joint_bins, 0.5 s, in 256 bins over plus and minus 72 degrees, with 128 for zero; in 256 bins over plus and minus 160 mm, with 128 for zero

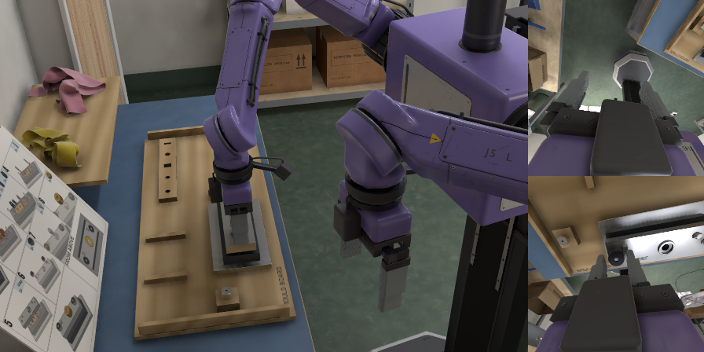R joints 132 10 38 102 -30 -59 83, 472 -71 94, 0 0 -100, -21 -98 0, 38. L joints 154 66 46 120 -24 -116 84, 401 286 269, 0 0 -100, 0 -100 0, 94. Torso joints 730. Base. Camera 707 806 837, -26 -78 -57, -94 35 -5

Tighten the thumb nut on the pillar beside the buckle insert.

112 144 147 128 109 109 47 103 128 128 128 128 128 128 128 255 128 128 128 128
